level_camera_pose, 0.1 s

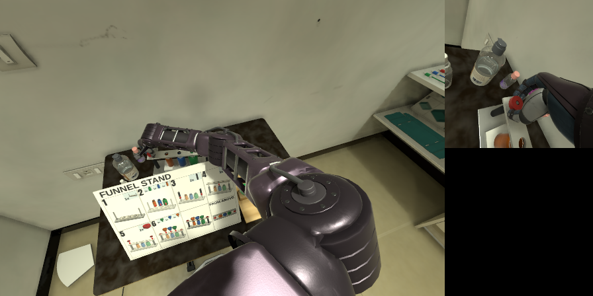R -310 612 441, 1 100 0, -77 0 64, 26, tips 12 19 104, 20 58 105, 5 58 105, -8 33 56, -18 33 50. Base. Head -42 52. Camera 742, 0 79 61, 100 0 0
R423653360501600500423500564026t500500500i500500500m500500500r500500500l500500500 B500500500 E500500

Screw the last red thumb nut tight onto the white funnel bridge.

R423653361500600500416500554014t501512497i500496499m500496499r500501498l500500499
